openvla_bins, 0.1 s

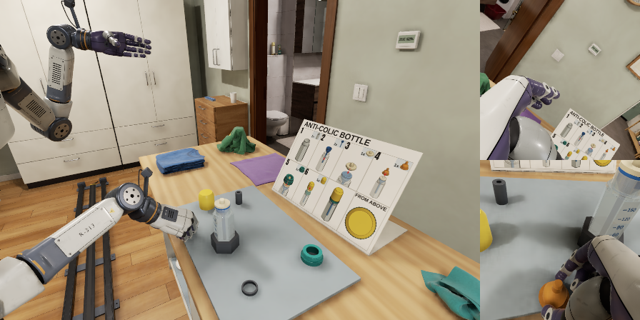R -162 208 767, 5 64 77, 100 0 -6, 20, tips 15 22 124, 15 69 126, 7 43 74, -10 40 66, -21 39 59. L -342 -371 820, 85 37 -37, -50 36 -78, 96, tips 15 12 123, 21 -106 124, 4 -106 125, -13 -107 122, -28 -104 102. Base. Camera 525, -3 -91 -40

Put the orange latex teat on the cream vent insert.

128 128 128 128 128 128 35 128 129 128 128 127 128 128 128 128 128 128 128 128 128 128 128 128 128 128 128 128 255 128 128 128 128 128 128 128 128 128 128 128 128 128 128 128 128 128 128
